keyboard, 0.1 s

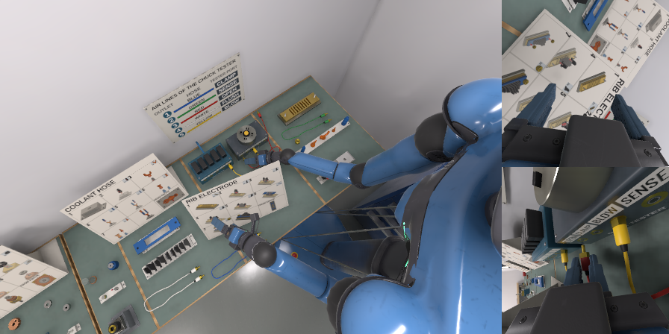R -65 1109 414, -83 55 12, 55 74 38, 16. L -144 917 83, -68 57 47, -57 -81 16, 94. Base. Camera 1157, -4 94 33, 100 5 0

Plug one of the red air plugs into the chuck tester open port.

R> a1 f1 w1 x16
